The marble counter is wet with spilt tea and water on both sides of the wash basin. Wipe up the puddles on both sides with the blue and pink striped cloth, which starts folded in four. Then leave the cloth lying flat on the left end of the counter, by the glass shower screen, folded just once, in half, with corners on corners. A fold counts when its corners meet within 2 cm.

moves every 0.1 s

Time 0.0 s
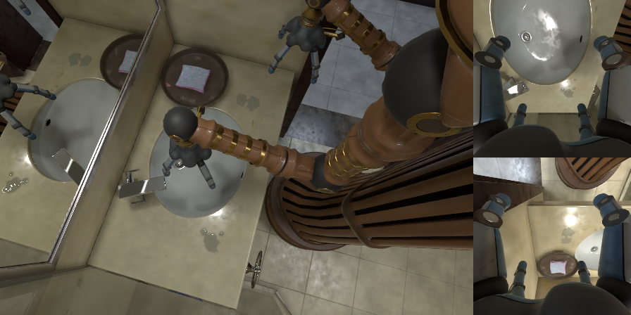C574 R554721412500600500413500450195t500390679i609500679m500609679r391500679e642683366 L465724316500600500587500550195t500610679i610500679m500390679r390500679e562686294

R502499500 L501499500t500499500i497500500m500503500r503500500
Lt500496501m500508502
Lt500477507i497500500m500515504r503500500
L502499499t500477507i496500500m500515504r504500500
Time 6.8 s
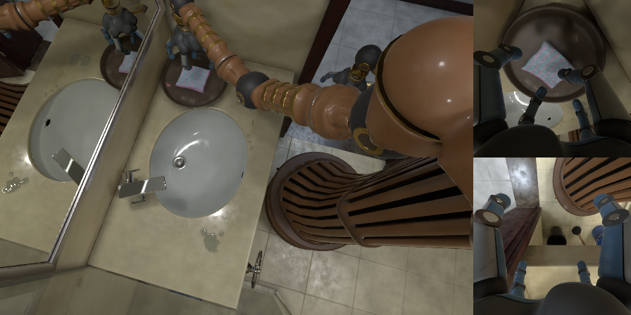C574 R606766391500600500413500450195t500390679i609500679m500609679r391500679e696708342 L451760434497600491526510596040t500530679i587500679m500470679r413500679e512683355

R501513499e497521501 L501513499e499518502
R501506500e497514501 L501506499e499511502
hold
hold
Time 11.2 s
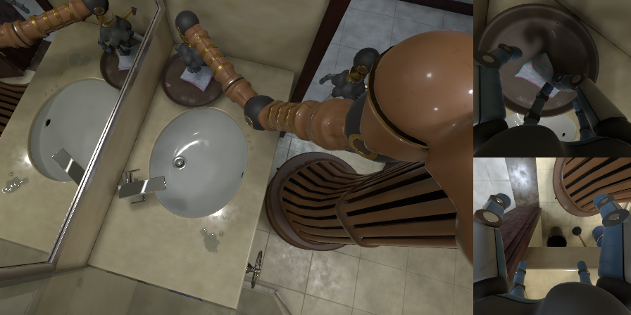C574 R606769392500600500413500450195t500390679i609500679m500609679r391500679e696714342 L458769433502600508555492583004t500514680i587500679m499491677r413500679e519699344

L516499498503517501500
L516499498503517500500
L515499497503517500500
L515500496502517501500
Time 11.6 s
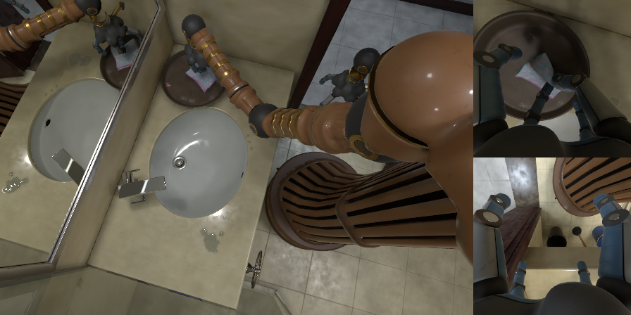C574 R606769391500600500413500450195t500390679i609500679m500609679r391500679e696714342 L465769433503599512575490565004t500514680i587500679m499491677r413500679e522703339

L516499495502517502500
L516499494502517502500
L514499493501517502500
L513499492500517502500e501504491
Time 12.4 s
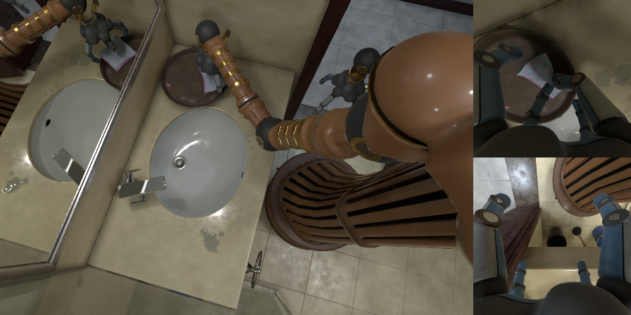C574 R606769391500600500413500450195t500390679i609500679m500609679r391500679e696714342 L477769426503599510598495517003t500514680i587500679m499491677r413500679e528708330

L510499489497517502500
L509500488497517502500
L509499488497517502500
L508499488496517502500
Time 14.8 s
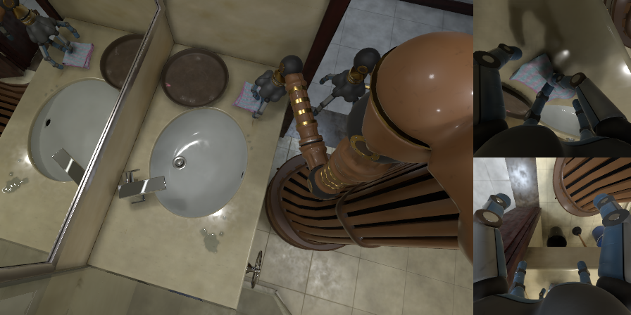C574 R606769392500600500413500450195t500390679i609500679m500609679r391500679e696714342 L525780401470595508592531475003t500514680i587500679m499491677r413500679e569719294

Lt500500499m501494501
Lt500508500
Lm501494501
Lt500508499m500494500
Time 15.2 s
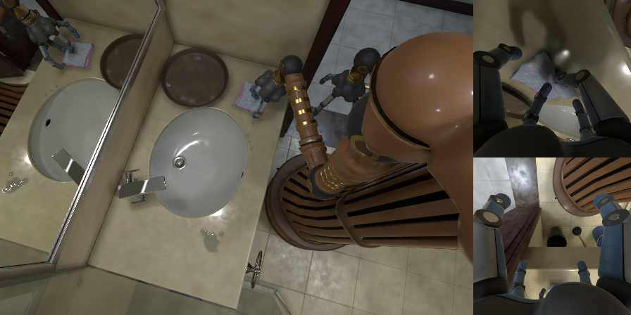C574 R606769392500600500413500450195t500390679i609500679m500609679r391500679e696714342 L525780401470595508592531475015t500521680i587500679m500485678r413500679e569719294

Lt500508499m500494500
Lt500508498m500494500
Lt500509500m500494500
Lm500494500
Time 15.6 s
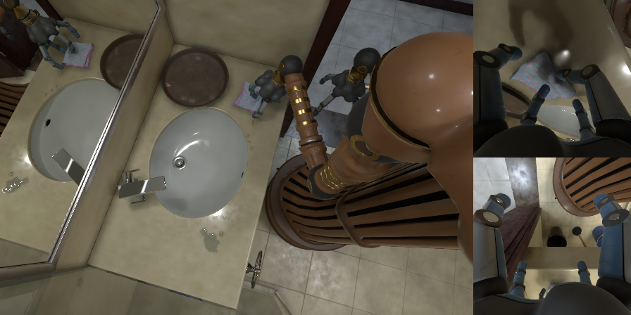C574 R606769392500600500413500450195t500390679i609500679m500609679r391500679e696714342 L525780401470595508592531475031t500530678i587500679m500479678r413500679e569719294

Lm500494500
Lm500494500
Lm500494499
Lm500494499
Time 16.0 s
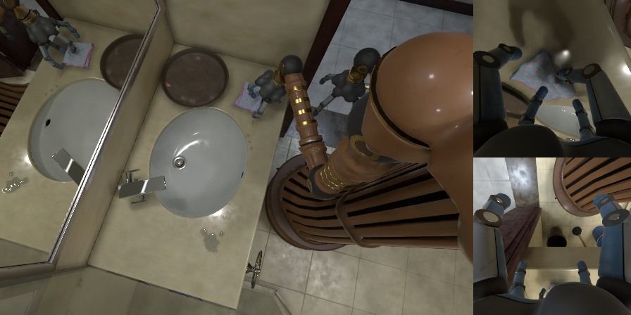C574 R606769392500600500413500450195t500390679i609500679m500609679r391500679e696714342 L525780401470595508592531475040t500532679i587500679m500472677r413500679e569719294

L501497499500501499500t500516501i468500501m500475502r532500501
L503488499498503495500t500520500i465500500m500477502r535500500
L504479498496507491500i469500499
L500478499495512490500
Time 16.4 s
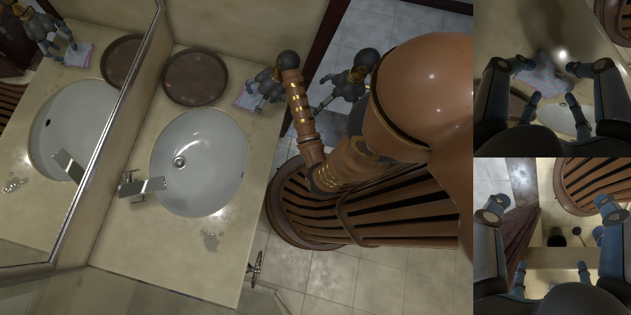C574 R606769392500600500413500450195t500390679i609500679m500609679r391500679e696714342 L526774401479598507592522467081t500551679i555500679m500450679r445500679e568719296

L494483500495516491500
L488487502495520493500r502500500
L484490503495524494500
L482492504496525494500
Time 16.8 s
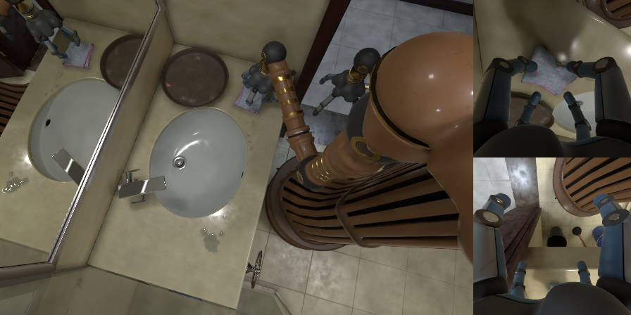C574 R606769392500600500413500450195t500390679i609500679m500609679r391500679e696714342 L521769402491599504577510437083t500552679i552500679m500449679r448500679e562719301

L481493504496525494500
L481493505496525494500
L482493505496523495500
L489495502498514497500
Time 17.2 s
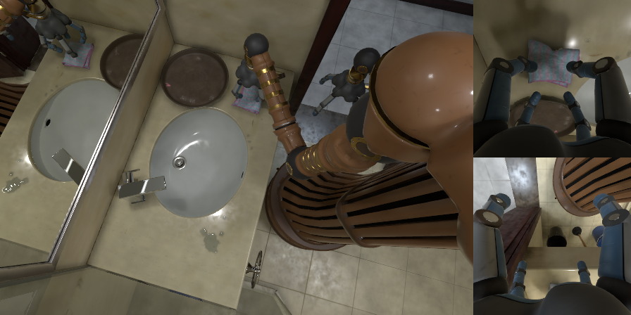C574 R606769392500600500413500450195t500390679i609500679m500609679r391500679e696714342 L513766404500600500551500414083t500552679i552500679m500449679r448500679e553718309

hold
L501499499
hold
L501502500500501500500
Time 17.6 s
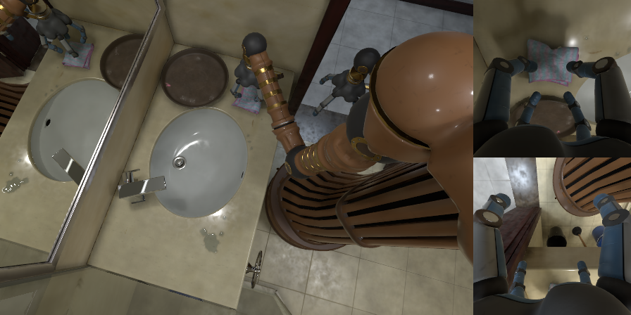C574 R606769391500600500413500450195t500390679i609500679m500609679r391500679e696714342 L513766404500600500550500413083t500552679i552500679m500449679r448500679e552718310

L505514499500502500500
L508526499500503500500
L507527498500504501500
L505520499
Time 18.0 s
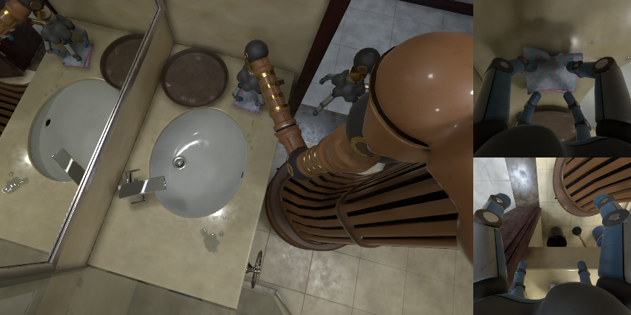C574 R606769392500600500413500450195t500390679i609500679m500609679r391500679e696714342 L516775404500600500546500411083t500552679i552500679m500449679r448500679e554718308

L503515499
L501513499
L500512499
L500510499
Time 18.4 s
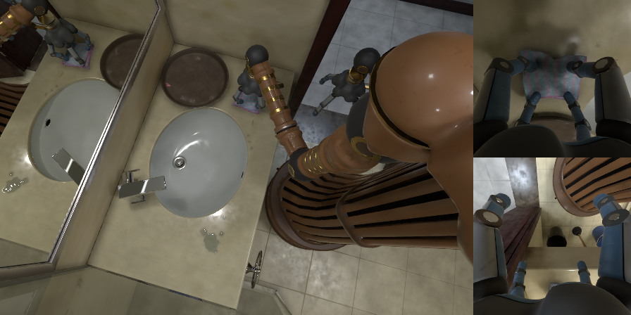C574 R606769392500600500413500450195t500390679i609500679m500609679r391500679e696714342 L516782404500600500545500411083t500552679i552500678m500449678r448500679e555718307

L501506498
L501505498
Lm500499501
Li500500501
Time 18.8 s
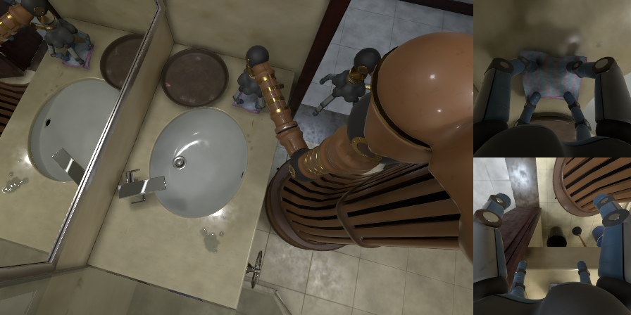C574 R606769391500600500413500450195t500390679i609500679m500609679r391500679e696714342 L516782404499600500545501411083t500551679i552500678m500449678r448500679e555718307

L500504497500499499500
L499504490500493499500
L498504482500486499500
L498504478499482499500t500501501
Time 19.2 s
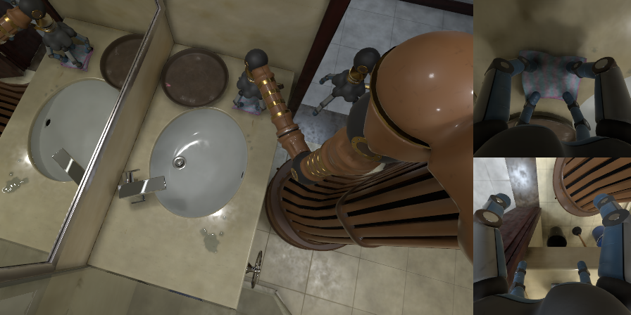C574 R606769392500600500413500450195t500390679i609500679m500609679r391500679e696714342 L516782401500600501554501416083t500551678i552500679m501448679r450498678e557718305

L500504478499481499500i499500500r498502501
L502504480499481500500t500502501m498500501r497502501
L504504482499482500500r497503501
L507504483499482499500r496503501
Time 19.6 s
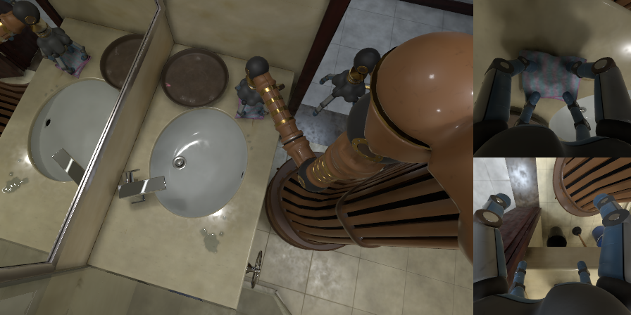C574 R606769391500600500413500450195t500390679i609500679m500609679r391500679e696714342 L516782393499600501577501437083t500550679i552500679m501447679r450499678e562719300

L510504485499481499500t500503501i499500500
L511504488499481499500m498501500r496503501
L512504491499482499500i499501500
L513504495499482499500t500503500r497503501
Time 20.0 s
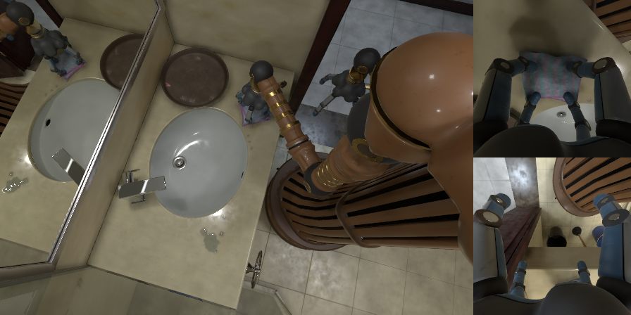C574 R606769391500600500413500450195t500390679i609500679m500609679r391500679e696714342 L520782389499600501590501457084t500551679i552499679m500448679r448499679e566719296

L514504499499482499500
L513504502500482499500r498503501e505500502
L511504505500481499500
L508504507500481499500m500501500
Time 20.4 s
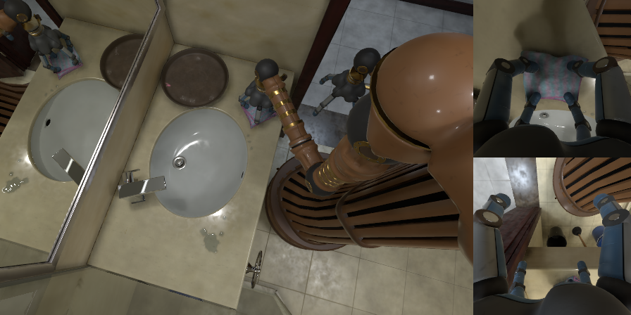C574 R606769391500600500413500450195t500390679i609500679m500609679r391500679e696714342 L524782391499600500599501487086t500553679i550500679m499448679r446499679e568719296

L505504510501482499500r500504500
L499504511501482498500i502500500m501501500
L494504511501482498500t500500501r502504500
L491504507501481499500t500499500i503499500m502500500r503503500
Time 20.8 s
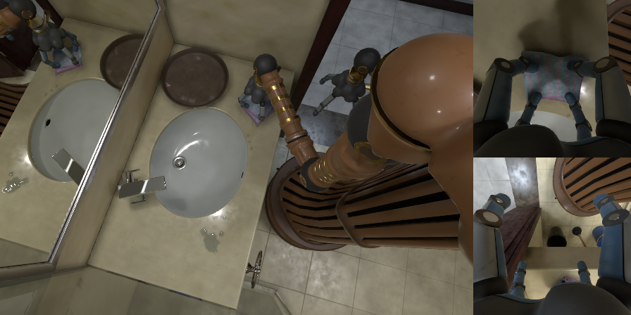C574 R606769391500600500413500450195t500390679i609500679m500609679r391500679e696714342 L523782395500600499599500510084t500554679i550501678m498450678r445501679e564719300

L490503502501481500500t500497499i497499500m502503500r505500499
L493503496501483500500t500494498i492499499m502506499r509499498
L499503492501485500500m501505499r508498498
L506503490501488500500i495499499r505498499
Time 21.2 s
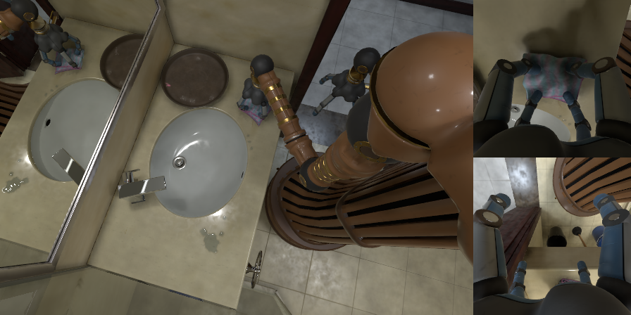C574 R606769392500600500413500450195t500390679i609500679m500609679r391500679e696714342 L521782394500600500593500537073t500549678i544500677m501456677r452500677e563719300

L511502491501492500500t500499500i499499500m499500500
L516502491500494500500t500500501m499499501r499501501
L520502491500494500500i501500501m499498501r498501501
L521502491500494500500t500501501r497501502
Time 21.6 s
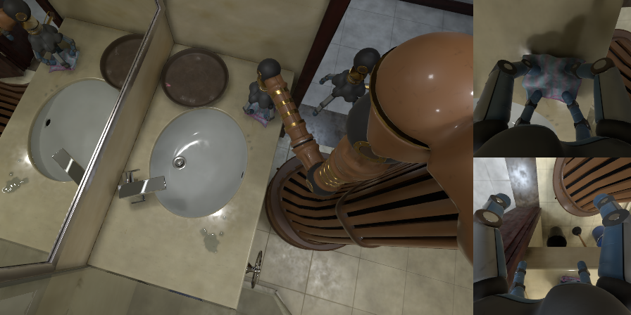C574 R606769391500600500413500450195t500390679i609500679m500609679r391500679e696714342 L526782391500600500589500545072t500547678i544500678m501455677r454499677e569719296

L520502491500495500500
L513503494500497499500m499499501
hold
hold
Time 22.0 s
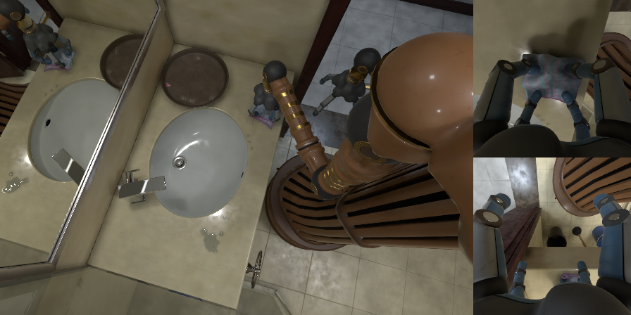C574 R606769391500600500413500450195t500390679i609500679m500609679r391500679e696714342 L531782389500600500587500549073t500548678i545500678m501454678r454499678e572718293

Li501500501
hold
L502502499
L502494498
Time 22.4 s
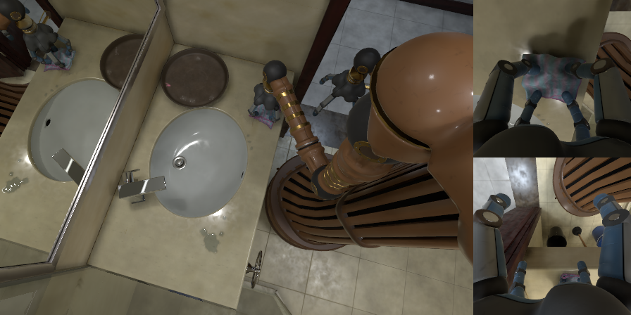C574 R606769392500600500413500450195t500390679i609500679m500609679r391500679e696714342 L532782389500600500587500549074t500548678i545499679m501454678r453499678e572718293

L502482498
L499476495500505500500
L498479491500513500500t500503501i506501500m499494501r497500501
L497485487500520500500r497500501
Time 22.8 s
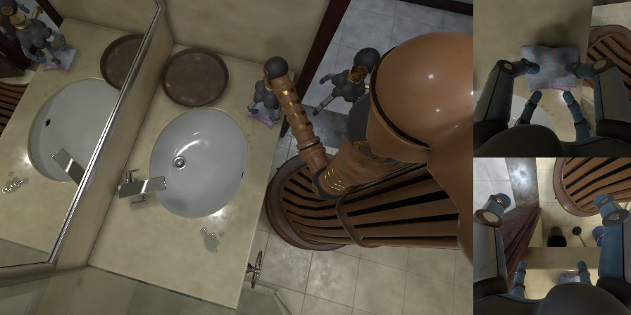C574 R606769392500600500413500450195t500390679i609500679m500609679r391500679e696714342 L531773386500600500593500537078t500550679i548500679m500452679r450500679e573718292

L496488483500525500500t500503500r497500500
L495490482500527500500m500498500
L495491482499528500500
L496491481499528500500
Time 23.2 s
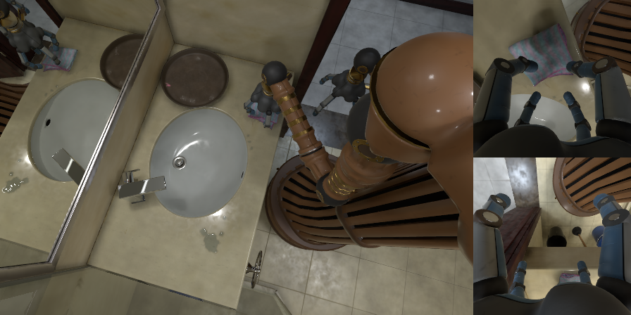C574 R606769392500600500413500450195t500390679i609500679m500609679r391500679e696714342 L529769379500600500600500496084t500552679i551500679m500448679r448500679e576718288

L495491481500527500500
L496493487500519500500
hold
L500499499499501501500
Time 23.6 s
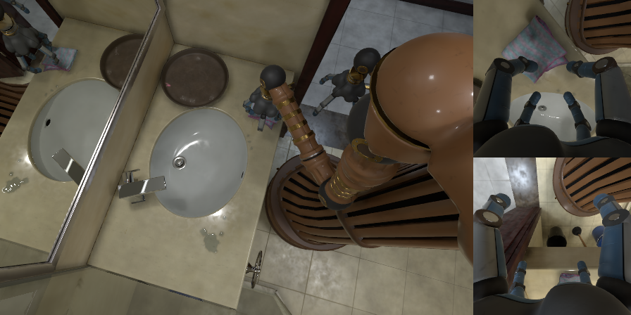C574 R606769391500600500413500450195t500390679i609500679m500609679r391500679e696714342 L528767374500600501596500473084t500552679i552500679m500448679r448500679e577717285

hold
Lt500508500i496500500m500492500r505500500
L501500499t500522502i494500502m500486502r506500502
Lt500522502m500486502
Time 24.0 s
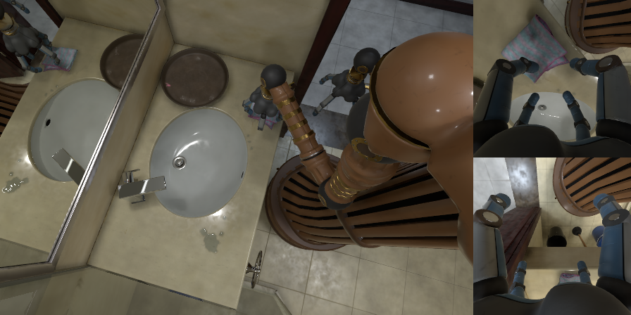C574 R606769392500600500413500450195t500390679i609500679m500609679r391500679e696714342 L528767375500600500596500474106t500565680i548500680m500440680r452500680e577717285

Lt500522500i494500501m500486501r506500501
Lt500518498i492500500m500486500r507500500
Li492500500m500486500r508500500
Lt500507499i491500499m500487499r508500499
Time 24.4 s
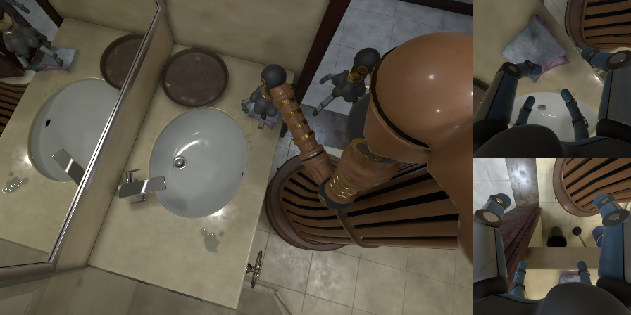C574 R606769392500600500413500450195t500390679i609500679m500609679r391500679e696714342 L528767375500600500596500474143t500586679i540500681m500423681r459500681e577717285

Li491500498m500488498r509500499
Li491500498m500491498r509500498
Lr507500499
hold
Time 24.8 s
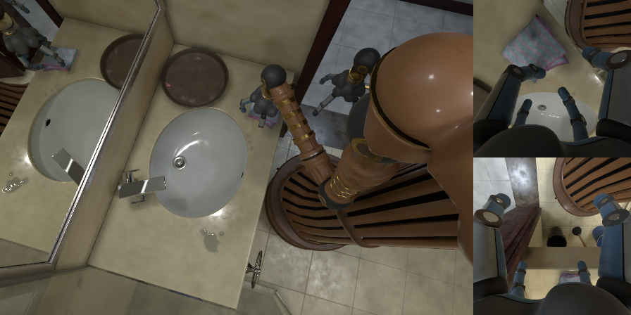C574 R606769392500600500413500450195t500390679i609500679m500609679r391500679e696714342 L528767375500600500596500474154t500587679i531500679m500413679r469500679e577717285

hold
L503511506502500499500r501500500
L505522512503500499500
L505525513503500499500
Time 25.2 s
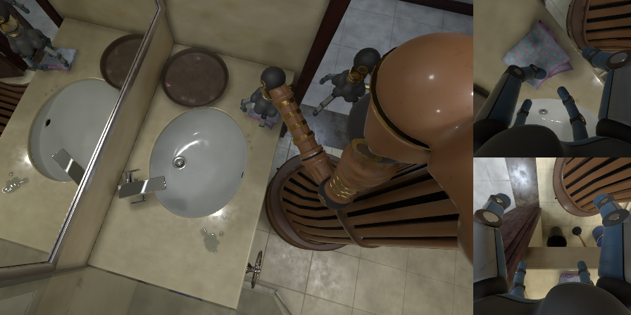C574 R606769392500600500413500450195t500390679i609500679m500609679r391500679e696714342 L529773378501600502596500474154t500587679i530500679m500413679r470500679e577717285

L504522510503500500500
L502517506
L501512502
L501510500501500500500
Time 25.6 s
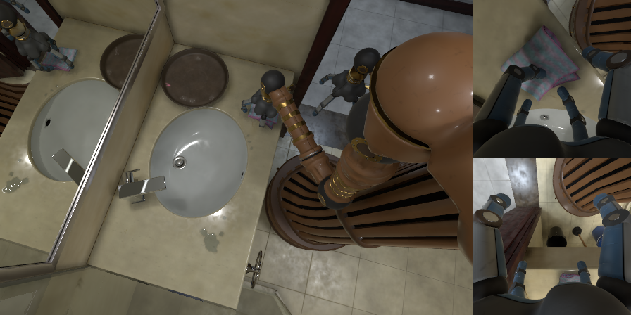C574 R606769392500600500413500450195t500390679i609500679m500609679r391500679e696714342 L530780381501600504596500474155t500587679i530500679m500413679r470500679e577717286

L501509499
L500506499
hold
hold
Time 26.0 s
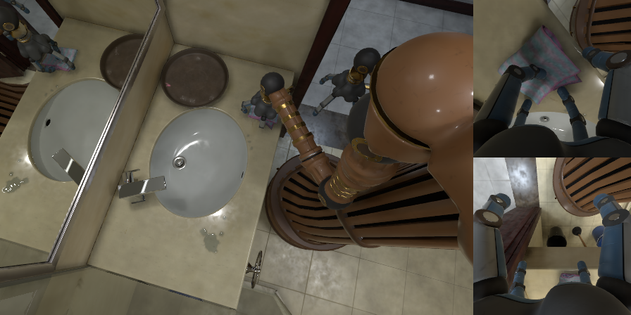C574 R606769392500600500413500450195t500390679i609500679m500609679r391500679e696714342 L530782381501600505596500474155t500587679i530501679m500413679r470500679e577717285

hold
L500499499499500500500
hold
hold
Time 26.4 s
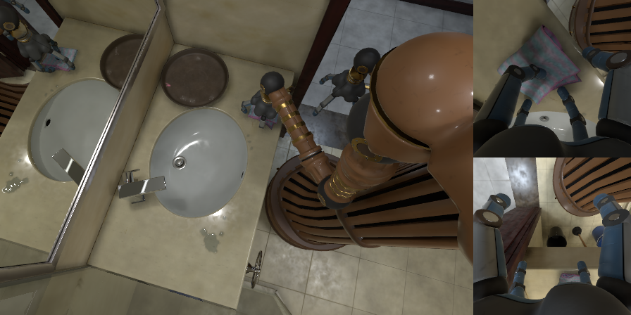C574 R606769392500600500413500450195t500390679i609500679m500609679r391500679e696714342 L530782381501600504596500474155t500587679i530501679m500413679r470500679e577717286

hold
Li494499500r506500500
hold
Li494499500r506500500
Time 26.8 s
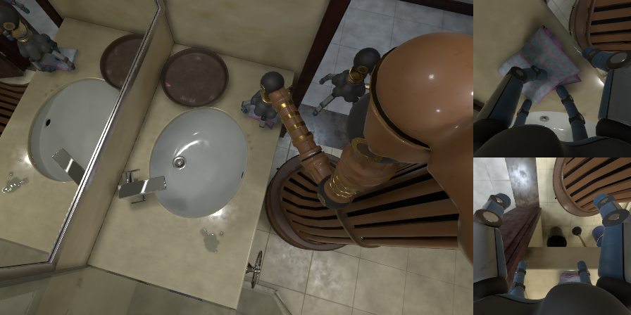C574 R606769392500600500413500450195t500390679i609500679m500609679r391500679e696714342 L530782381501600504596500474155t500587679i526500679m500413679r474500679e577717286

Li494500500r506500500
Li494500500r506500500
Li494500500r506500500
Li494500500r506500500
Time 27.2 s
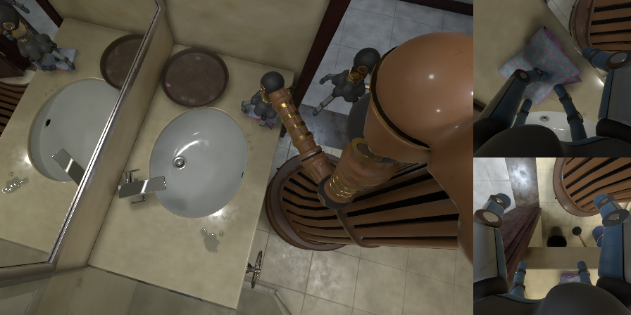C574 R606769392500600500413500450195t500390679i609500679m500609679r391500679e696714342 L530782381501600504596500474155t500587679i521500680m500413679r480500680e577717286

Li494500499r507500499
Li493500499r508500498
Li492500497r509500496
Li491500497r510500496
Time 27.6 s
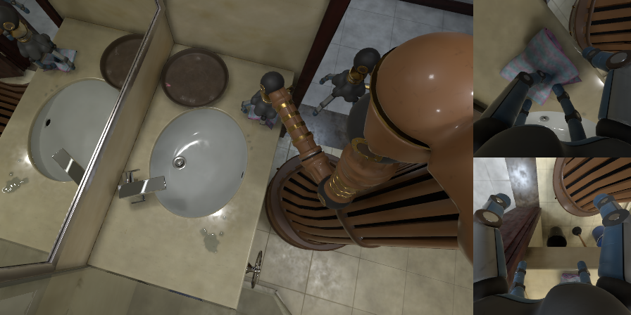C574 R606769392500600500413500450195t500390679i609500679m500609679r391500679e696714342 L530782381501600504596500474155t500587679i516500679m500413679r487500678e577717286

Li491500496r509500496
Li491500496
L501499499i490500495
L500492499
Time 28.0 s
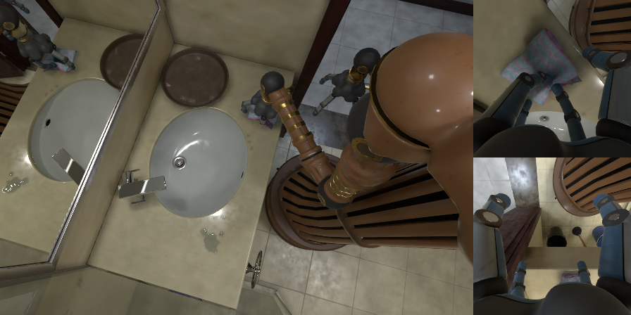C574 R606769392500600500413500450195t500390679i609500679m500609679r391500679e696714342 L530782381501600504596500474155t500587679i513500678m500413679r490500677e577717286

L500484497i490500495
L499480493505500499500
L498481489510500497500r507500496
L498488491508500498500
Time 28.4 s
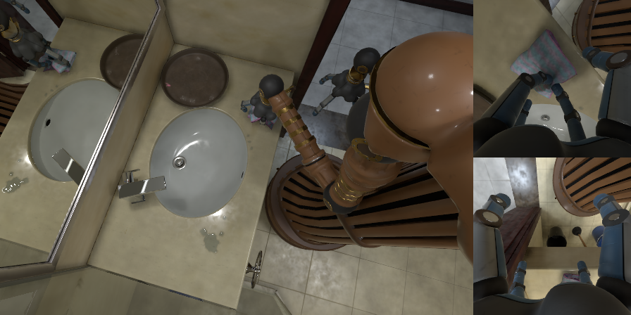C574 R606769392500600500413500450195t500390679i609500679m500609679r391500679e696714342 L529774379503599511596500474155t500587679i512500679m500413679r490500678e581716282

L499496496
hold
hold
hold
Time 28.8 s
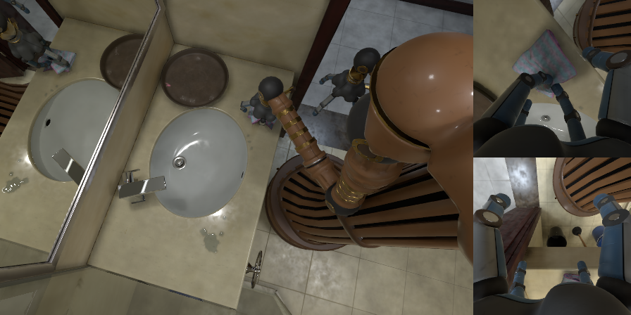C574 R606769392500600500413500450195t500390679i609500679m500609679r391500679e696714342 L529774378504599514596500474155t500587679i512500679m500413679r490500678e582716281

hold
hold
L499499488501499500500e503498490
L498499477501497500500e506496480
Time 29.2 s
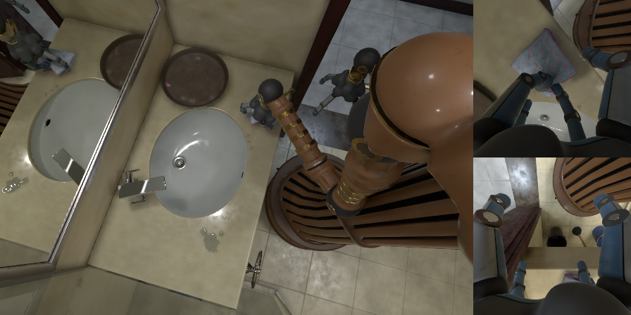C574 R606769392500600500413500450195t500390679i609500679m500609679r391500679e696714342 L529773375504599514597500475155t500587679i512500679m500413679r490500678e582716279

L498499472502497499500e507494475
L497499472502497499500e506493475
L497499473502497500500e509493478
L497500474501497500500e513492481
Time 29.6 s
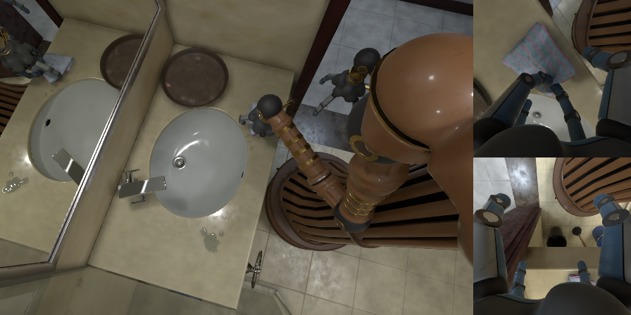C574 R606769391500600500413500450195t500390679i609500679m500609679r391500679e696714342 L528773363504598517598500479155t500587679i512500679m500413679r490499678e586713268

L497499474501497500500e510492480
L498499473501497500500e506491476
L498500473502497500500e508491477
L497500473502498500500e513490482
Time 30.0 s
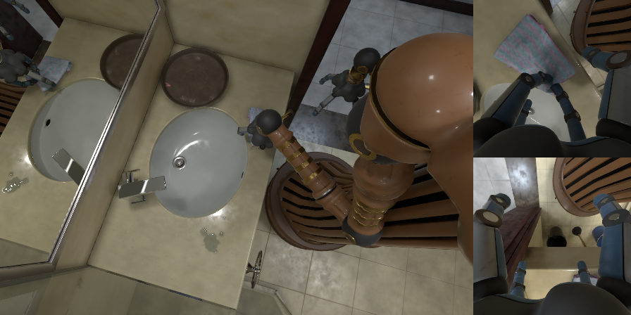C574 R606769392500600500413500450195t500390679i609500679m500609679r391500679e696714342 L526773352503598520599500484155t500587679i512500679m500413679r490499677e590709259

L497499471501498500500e514489485
L497499471e508488480
L497500469500501500500e506489478
L496500468e508489481
